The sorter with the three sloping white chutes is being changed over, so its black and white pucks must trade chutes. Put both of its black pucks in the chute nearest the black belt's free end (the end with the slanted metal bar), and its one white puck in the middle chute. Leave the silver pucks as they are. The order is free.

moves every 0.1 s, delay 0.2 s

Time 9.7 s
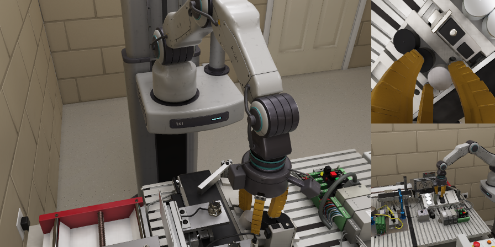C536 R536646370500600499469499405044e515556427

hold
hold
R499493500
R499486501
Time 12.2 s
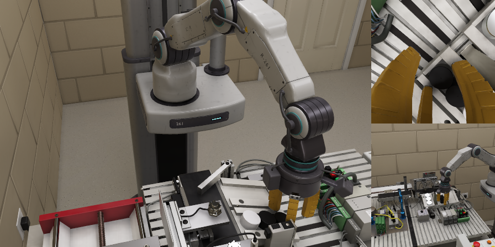C536 R554652374502600496468497405055e525560429

hold
hold
hold
hold
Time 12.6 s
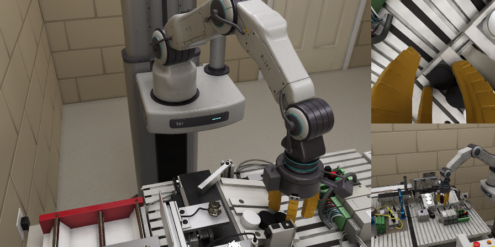C536 R554652374502600496468497405053e525560428

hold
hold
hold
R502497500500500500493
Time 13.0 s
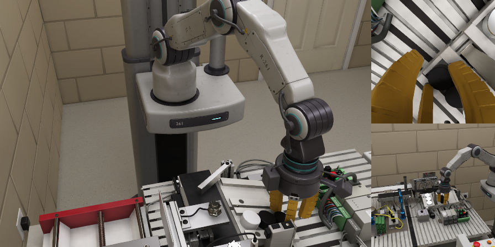C536 R554652374502600496468497405044e525560428

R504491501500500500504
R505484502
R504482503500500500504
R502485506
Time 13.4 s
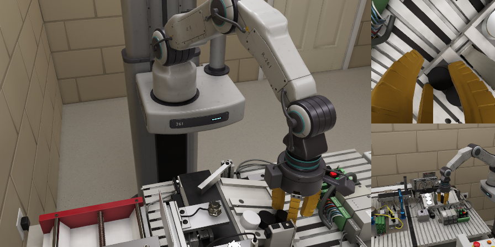C536 R555650375502600496468497405043e525559429

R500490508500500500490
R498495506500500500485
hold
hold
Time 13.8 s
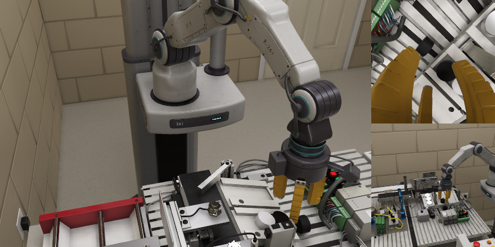C536 R556645377502600496468497405058e525556432

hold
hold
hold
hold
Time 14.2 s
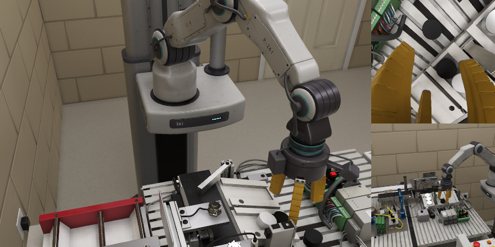C536 R556645377502600496468497405075e525555432

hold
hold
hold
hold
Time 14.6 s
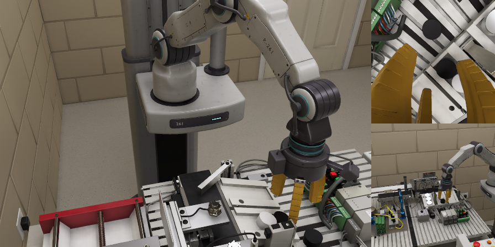C536 R556645377502600496468497405058e525555432

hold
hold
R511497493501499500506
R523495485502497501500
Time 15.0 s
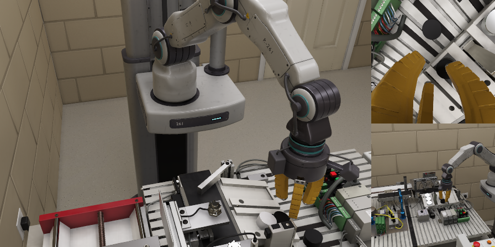C536 R556645377502600496468497405038e525555432

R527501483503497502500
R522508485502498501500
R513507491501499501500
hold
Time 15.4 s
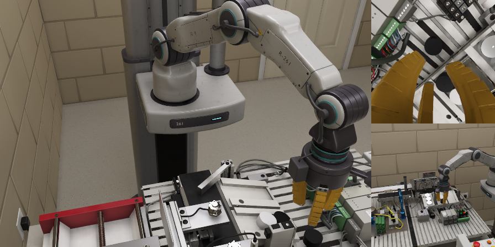C536 R565644372500600500471500404041e530565428

hold
hold
R499500500
hold
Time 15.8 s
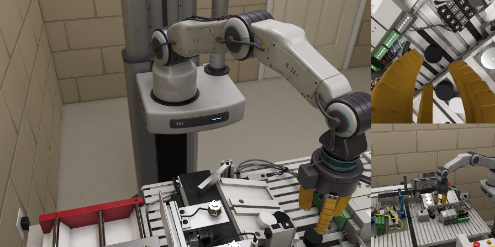C536 R567646370500600500472500404045e532572425

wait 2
R498509500
R497518500
R498526500
R499528500
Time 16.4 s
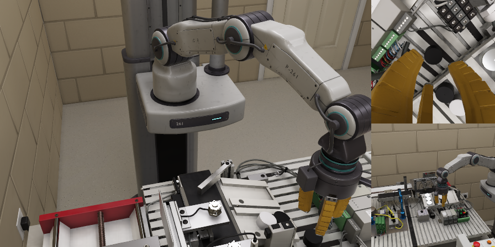C536 R567648370500600500472500404045e532572425

R499526500
R499521500
R499514500
R499509501
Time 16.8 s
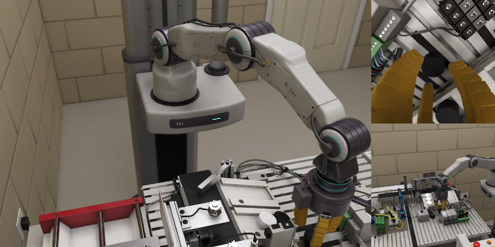C536 R567660370500600500472500404045e533577424

R499504500
hold
hold
R499499500500500500484
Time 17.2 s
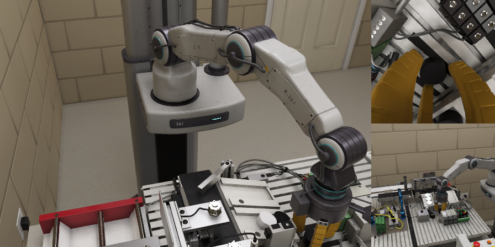C536 R567663370500600500472500404045e534579423

hold
hold
hold
hold
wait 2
